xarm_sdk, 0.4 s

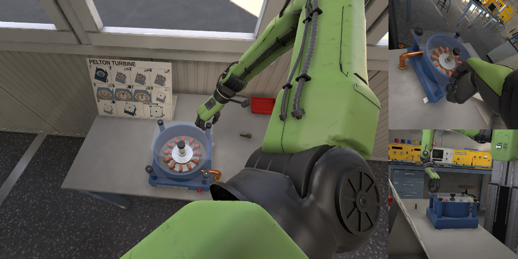R 386 -332 177, 3 -11 -99, 21 97 -10, 30, tips 15 24 124, 24 69 125, 6 69 125, -10 40 66. Base. Head -37 57. Camera 106 -42 759, 43 -33 -84, -61 -80 0
arm.set_servo_cartesian([385.8, -332.5, 177.3, -174.1, 3.1, 168.1])
arm.set_gripper_position(263)
arm.move_thumb(14.9, 24.2, 124.2)
arm.move_index(23.8, 68.8, 125.5)
arm.move_middle(6.4, 69.0, 125.3)
arm.move_ring(-9.8, 40.4, 66.1)
base.move(0.0, 0.0, 0.0)
head.move(-37.3, 57.3)

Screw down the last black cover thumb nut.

arm.set_servo_cartesian([385.7, -332.8, 177.1, -174.1, 3.1, 168.1])
arm.set_gripper_position(50)
arm.move_thumb(15.0, 31.2, 123.9)
arm.move_index(23.4, 60.0, 125.1)
arm.move_middle(6.4, 61.1, 125.0)
arm.move_ring(-9.9, 40.3, 65.3)
base.move(-0.2, 0.0, 0.0)
